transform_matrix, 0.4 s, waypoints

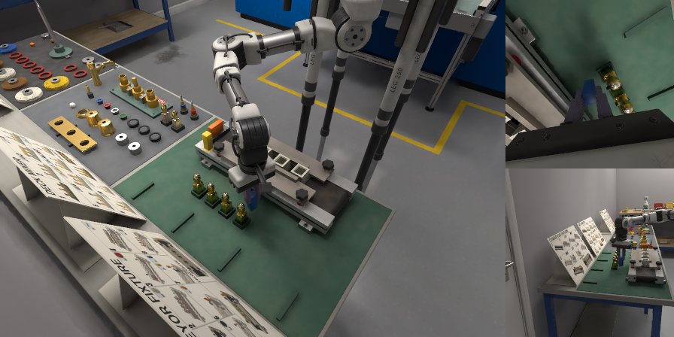R 730 17 77, 0 0 -100, 95 -32 0, 21. Base. Camera 1120 324 715, -54 -42 -73, -61 79 0
matrix: 0.322 0.947 0.000 0.730 0.947 -0.322 -0.004 0.017 -0.004 0.001 -1.000 0.077; gripper: 0.021
base: 0.000 0.000 0.000

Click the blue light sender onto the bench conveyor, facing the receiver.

matrix: 0.233 0.972 0.001 0.721 0.972 -0.233 -0.003 0.008 -0.003 0.002 -1.000 0.137; gripper: 0.000
